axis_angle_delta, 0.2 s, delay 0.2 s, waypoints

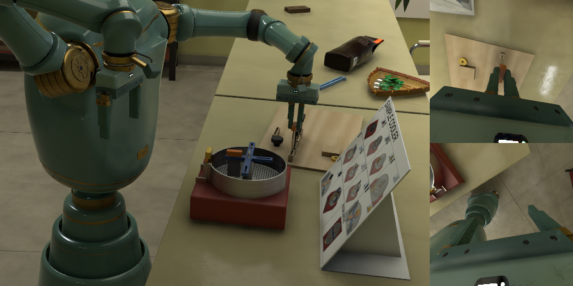R 280 -338 310, 0 0 -100, 0 -100 0, 110. L 487 269 118, 0 0 -100, -99 -14 0, 12. Base. Camera 958 -1521 897, -33 84 -42, 92 39 5

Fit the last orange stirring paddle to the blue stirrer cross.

right position: 0.0 0.0 0.0
left position: 0.2 -3.2 4.0; rotation: 0.00 0.00 -1.00 10.8; gripper: 0.0
base: 0.0 0.0 0.0
